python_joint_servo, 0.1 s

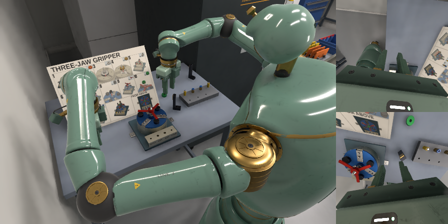R joints 115 21 -98 93 -110 105 40, 504 -67 142, 0 0 -100, -5 -100 1, 39. L joints 97 54 -69 95 143 -140 -30, 520 323 168, -1 1 -100, 83 -56 -1, 28. Torso joints 261. Base. Camera 77 567 685, 42 -62 -67, -83 -56 0
right.servo_j([2.014, 0.369, -1.712, 1.623, -1.918, 1.836, 0.704])
right.gripper.move(0.039)
left.servo_j([1.698, 0.940, -1.203, 1.656, 2.501, -2.444, -0.516])
left.gripper.move(0.028)
torso.move(0.261)
base.move(0.000, 0.000, 0.000)

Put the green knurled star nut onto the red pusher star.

right.servo_j([2.022, 0.429, -1.774, 1.613, -1.892, 1.778, 0.223])
